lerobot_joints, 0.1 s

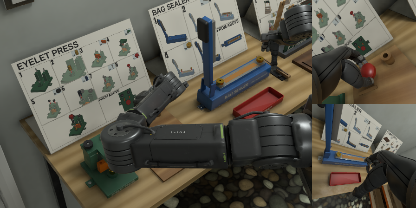R joints 118 6 -101 102 79 -81 98, 466 89 279, 0 0 -100, 100 0 0, 81, tips 13 -10 103, 18 89 104, 3 89 105, -11 90 102, -24 88 86. L joints 28 77 -43 112 36 -74 84, 471 444 64, 0 0 -100, -71 -70 0, 34, tips 12 -14 104, 19 -62 105, 5 -61 105, -8 -34 50, -18 -34 45. Torso joints 706. Base. Camera -425 475 939, 73 -5 -68, -5 -100 1
{"right_j1.pos": 118.0, "right_j2.pos": 6.0, "right_j3.pos": -100.5, "right_j4.pos": 102.3, "right_j5.pos": 78.6, "right_j6.pos": -80.9, "right_j7.pos": 98.2, "right_grip.pos": 100, "right_thumb_x.pos": 12.5, "right_thumb_y.pos": -10.3, "right_thumb_z.pos": 103.3, "right_index_x.pos": 17.8, "right_index_y.pos": 89.0, "right_index_z.pos": 104.3, "right_middle_x.pos": 3.3, "right_middle_y.pos": 89.5, "right_middle_z.pos": 105.3, "right_ring_x.pos": -10.6, "right_ring_y.pos": 89.9, "right_ring_z.pos": 102.2, "right_little_x.pos": -23.7, "right_little_y.pos": 87.8, "right_little_z.pos": 85.8, "left_j1.pos": 27.5, "left_j2.pos": 76.8, "left_j3.pos": -43.0, "left_j4.pos": 111.7, "left_j5.pos": 35.9, "left_j6.pos": -74.0, "left_j7.pos": 83.9, "left_grip.pos": 42, "left_thumb_x.pos": 12.4, "left_thumb_y.pos": -14.3, "left_thumb_z.pos": 104.4, "left_index_x.pos": 19.5, "left_index_y.pos": -61.6, "left_index_z.pos": 105.1, "left_middle_x.pos": 4.6, "left_middle_y.pos": -60.6, "left_middle_z.pos": 104.6, "left_ring_x.pos": -7.9, "left_ring_y.pos": -34.0, "left_ring_z.pos": 49.8, "left_little_x.pos": -17.8, "left_little_y.pos": -33.8, "left_little_z.pos": 44.9, "t1.pos": 705.7, "forward.pos": 0.0, "left.pos": 0.0, "turn_left.pos": 0.0}

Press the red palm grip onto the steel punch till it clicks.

{"right_j1.pos": 118.0, "right_j2.pos": 6.0, "right_j3.pos": -100.5, "right_j4.pos": 102.4, "right_j5.pos": 78.6, "right_j6.pos": -80.9, "right_j7.pos": 98.3, "right_grip.pos": 100, "right_thumb_x.pos": 12.5, "right_thumb_y.pos": -10.3, "right_thumb_z.pos": 103.3, "right_index_x.pos": 17.8, "right_index_y.pos": 89.0, "right_index_z.pos": 104.3, "right_middle_x.pos": 3.3, "right_middle_y.pos": 89.5, "right_middle_z.pos": 105.3, "right_ring_x.pos": -10.6, "right_ring_y.pos": 89.9, "right_ring_z.pos": 102.2, "right_little_x.pos": -23.7, "right_little_y.pos": 87.8, "right_little_z.pos": 85.8, "left_j1.pos": 28.9, "left_j2.pos": 81.0, "left_j3.pos": -40.7, "left_j4.pos": 115.0, "left_j5.pos": 40.8, "left_j6.pos": -75.8, "left_j7.pos": 82.7, "left_grip.pos": 24, "left_thumb_x.pos": 15.4, "left_thumb_y.pos": -46.7, "left_thumb_z.pos": 93.5, "left_index_x.pos": 17.9, "left_index_y.pos": -44.9, "left_index_z.pos": 100.3, "left_middle_x.pos": 4.4, "left_middle_y.pos": -44.3, "left_middle_z.pos": 98.7, "left_ring_x.pos": -8.4, "left_ring_y.pos": -34.5, "left_ring_z.pos": 48.3, "left_little_x.pos": -17.7, "left_little_y.pos": -33.7, "left_little_z.pos": 44.1, "t1.pos": 705.7, "forward.pos": 0.1, "left.pos": 0.0, "turn_left.pos": 0.0}
